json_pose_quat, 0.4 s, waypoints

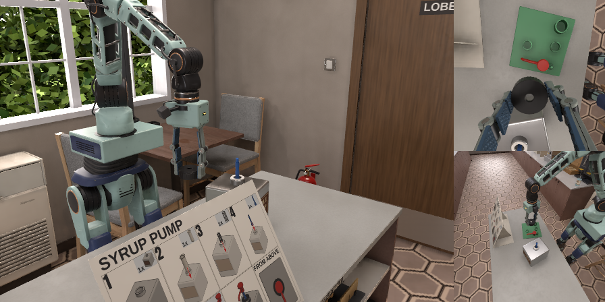R 518 -105 245, 0 -1 -100, -96 -29 0, 56. Camera 1215 -774 598, -62 73 -30, 77 64 -1
{"arm": {"position": [0.518, -0.105, 0.245], "rotation": [0.003, 0.802, -0.597, 0.002], "gripper": 0.056}}

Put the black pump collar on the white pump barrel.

{"arm": {"position": [0.527, -0.037, 0.275], "rotation": [-0.001, 0.914, -0.407, 0.002], "gripper": 0.047}}
